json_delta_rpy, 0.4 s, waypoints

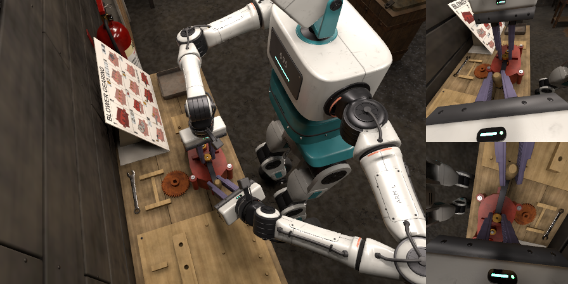R 406 65 946, 0 0 -100, 99 13 0, 25. L 406 170 962, 30 -77 -56, -93 -35 -1, 23. Base. Camera 459 559 1824, -8 -52 -85, -96 27 -7

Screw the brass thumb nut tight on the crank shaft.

{"right": {"position": {"x": -0.9, "y": 0.3, "z": 0.3}, "grip": 0.31}, "left": {"position": {"x": -0.1, "y": 0.1, "z": -0.6}, "rotation": {"roll": -0.5, "pitch": 0.0, "yaw": 0.1}, "grip": 0.00}, "base": {"forward": -0.7, "left": 0.0, "turn_left": 0.0}}
